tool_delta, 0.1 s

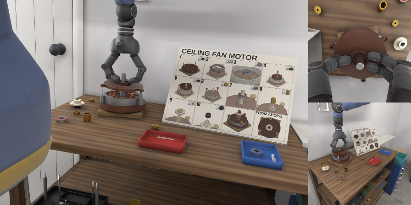R -103 230 1121, 0 100 0, -97 0 24, 42, tips 0 -34 160, 15 30 161, -15 31 161. Base. Camera 350, 2 26 96, 100 -7 0

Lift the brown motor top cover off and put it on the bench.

R500500469500500500485t500512494i500490496m500489496
